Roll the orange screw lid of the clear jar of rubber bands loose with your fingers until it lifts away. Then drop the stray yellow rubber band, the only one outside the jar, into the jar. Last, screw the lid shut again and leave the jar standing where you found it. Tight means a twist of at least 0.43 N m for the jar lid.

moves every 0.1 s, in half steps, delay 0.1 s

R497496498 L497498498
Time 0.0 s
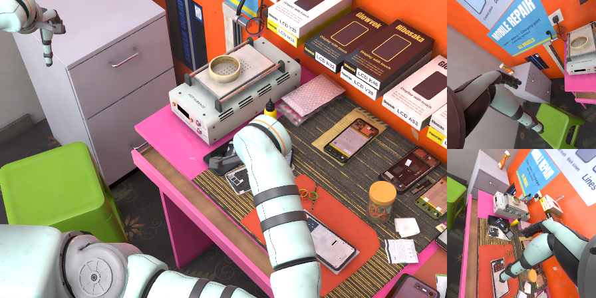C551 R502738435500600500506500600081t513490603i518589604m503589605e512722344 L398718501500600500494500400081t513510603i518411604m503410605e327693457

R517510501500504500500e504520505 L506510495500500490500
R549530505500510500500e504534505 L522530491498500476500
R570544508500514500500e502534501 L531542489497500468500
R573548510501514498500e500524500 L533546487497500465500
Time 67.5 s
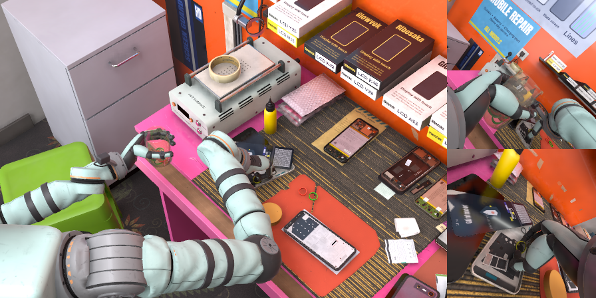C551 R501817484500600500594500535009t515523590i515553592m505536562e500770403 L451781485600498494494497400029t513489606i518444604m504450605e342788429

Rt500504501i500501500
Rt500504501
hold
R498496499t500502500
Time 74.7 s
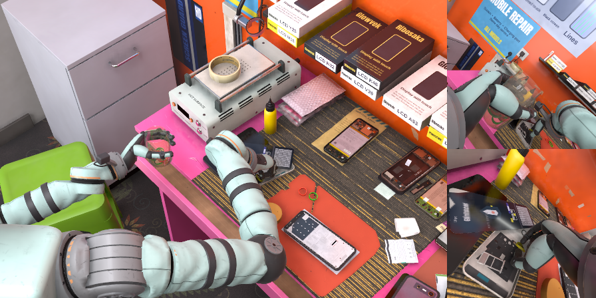C551 R503817484496600498590504544006t514526590i515553591m505537558e502768401 L451781485600498494494497400029t513489606i518444604m504450605e342787429

Rt500501500i500499500
hold
Rt500501500i500499500
Rt500501500i500499500
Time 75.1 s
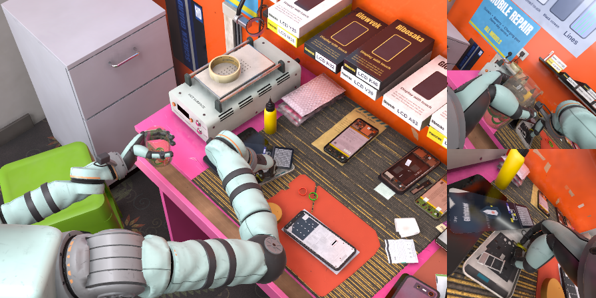C551 R503817484496600498590504544005t514527590i515552591m505536558e502768401 L451781485600498494494497400029t513489606i518444604m504450605e342787429

Rt500503499i500497499m500500499
Rm500501498
Rt501503499
Ri500498500m500501498
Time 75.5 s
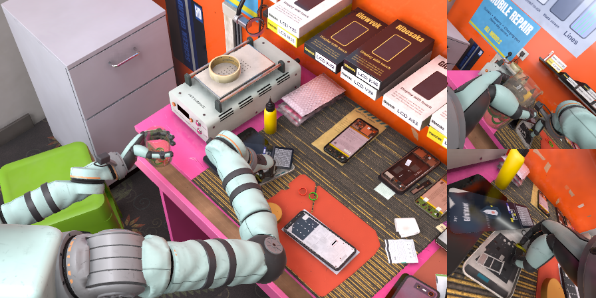C551 R503817484496600498590504544001t514529589i515550590m505537557e502768401 L452781485600498494494497400029t513489606i518444604m504450605e342787429

Rt500499501i500500501m500499507
Rt499502501i500497501m500499507
Rt499503501i500496501
Rt500504501
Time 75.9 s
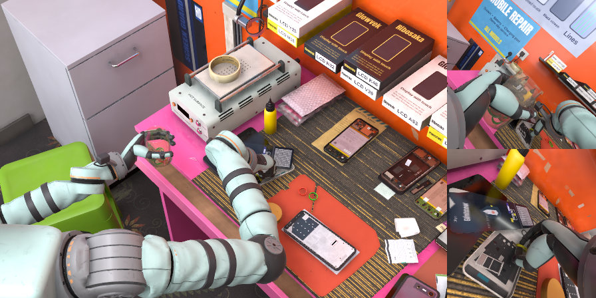C551 R503817484496600498590504544000t515530590i515549591m505536561e502768401 L451781485600498494494497400029t513489606i518444604m504450605e342787429

Rt500504500i500495500
Rt500504500i500499500
Rt500500499i500498499
Rt501502497i501496497m500500498
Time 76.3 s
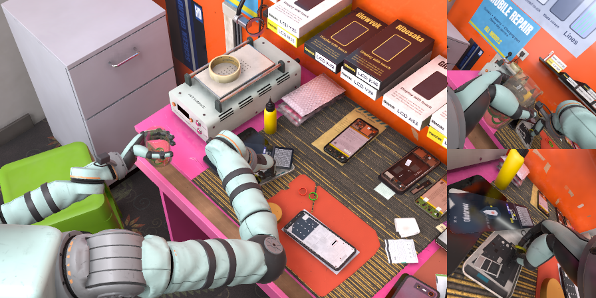C551 R503817484496600498590504544000t514534591i516545592m505536562e502768401 L451781485600498494494497400029t513489606i518444604m504450605e342787429

R498496499t501502498m500500497
R497490498t501504498
R497486498m500500497
R498482499
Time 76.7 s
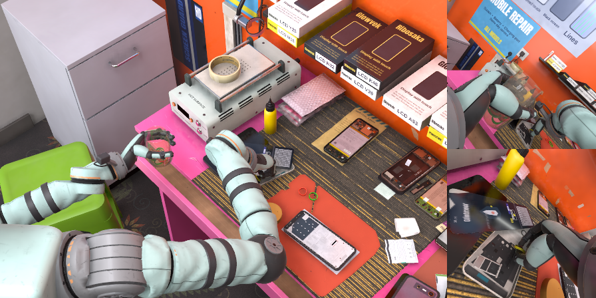C551 R503817484496600498590504544000t515533590i516544591m505536560e502768401 L452781485600498494494497400029t513489606i518444604m504450605e343787429

R498478499
R500476497i500497499m500500497
R498472499
R498468499
